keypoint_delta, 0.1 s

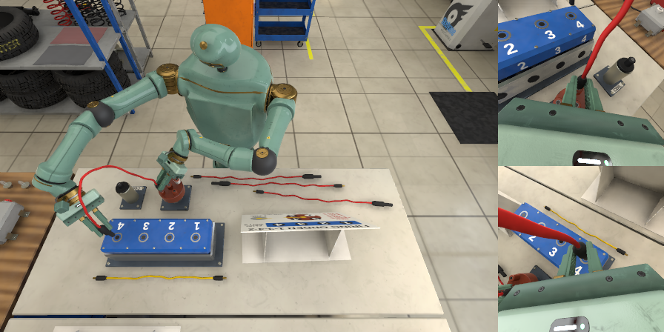R -450 727 224, 48 72 -50, -71 -1 -71, 20. L -335 791 415, -56 62 -55, -70 0 72, 15. Base. Camera 957, 0 84 54, 100 -1 0

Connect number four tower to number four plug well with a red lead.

R500500500485499487513500515 L500506500510499490489499512 B500500500
